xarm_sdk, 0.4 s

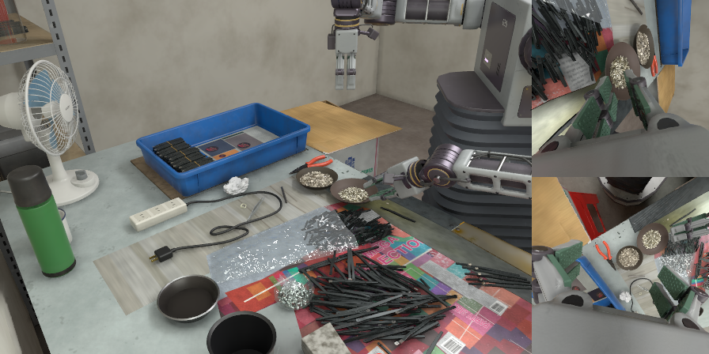R 504 63 1012, 0 0 -100, 0 100 0, 112. L 413 254 785, 56 -56 -61, 44 -43 79, 24. Camera 511 1291 1416, 16 -85 -50, -99 -15 -6
right.set_servo_cartesian([503.8, 63.4, 1011.8, -179.9, -0.1, -180.0])
right.set_gripper_position(849)
left.set_servo_cartesian([413.0, 253.6, 785.3, 127.8, 0.5, 45.4])
left.set_gripper_position(180)

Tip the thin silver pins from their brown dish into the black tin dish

right.set_servo_cartesian([503.9, 63.5, 1011.8, -179.9, -0.1, -180.0])
left.set_servo_cartesian([411.1, 251.8, 764.0, 127.8, 0.4, 45.4])
